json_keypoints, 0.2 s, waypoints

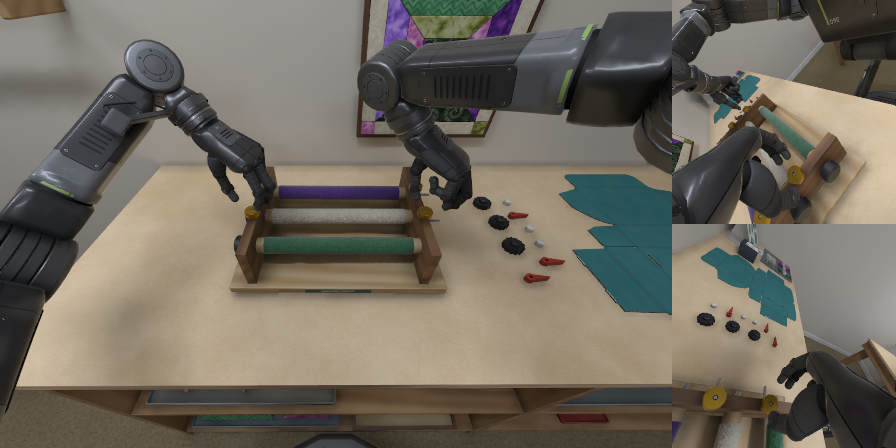R 525 -177 163, -1 -1 -100, -38 -93 1, 39, tips 15 20 124, 24 74 126, 6 74 125, -10 40 66, -22 39 59. L 527 170 157, 0 0 -100, 31 95 0, 39, tips 15 -20 124, 24 -74 125, 6 -74 125, -10 -40 66, -22 -39 59. Base. Head 0 36. Camera 155 3 461, 71 0 -71, 0 -100 0
{"right": {"points": [525.4, -176.0, 283.2, 535.7, -150.2, 162.8, 513.4, -204.6, 163.6], "thumb": [14.7, 19.8, 124.4], "index": [23.6, 73.7, 125.8], "middle": [6.4, 73.6, 125.3], "ring": [-9.7, 40.2, 66.0], "little": [-21.6, 39.3, 59.4]}, "left": {"points": [527.7, 170.0, 276.8, 536.5, 197.7, 156.7, 518.2, 141.6, 156.9], "thumb": [14.6, -19.6, 123.9], "index": [23.7, -73.7, 125.1], "middle": [5.7, -73.5, 125.1], "ring": [-9.8, -40.1, 65.9], "little": [-21.7, -39.2, 59.4]}, "base": [0.0, 0.0, 0.000], "head": [-0.001, 0.634]}

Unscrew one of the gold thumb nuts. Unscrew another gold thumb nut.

{"right": {"points": [525.9, -173.0, 275.2, 538.0, -146.6, 155.1, 513.8, -200.3, 155.3], "thumb": [14.8, 19.7, 124.4], "index": [23.6, 73.8, 125.8], "middle": [6.4, 73.6, 125.2], "ring": [-9.8, 40.5, 65.6], "little": [-21.4, 39.3, 59.4]}, "left": {"points": [527.0, 167.0, 275.5, 535.7, 195.6, 155.7, 517.4, 139.5, 155.4], "thumb": [14.7, -19.4, 123.9], "index": [24.4, -74.1, 125.7], "middle": [5.8, -73.4, 125.1], "ring": [-9.8, -40.3, 65.9], "little": [-21.5, -39.1, 59.3]}, "base": [0.0, 0.0, 0.001]}
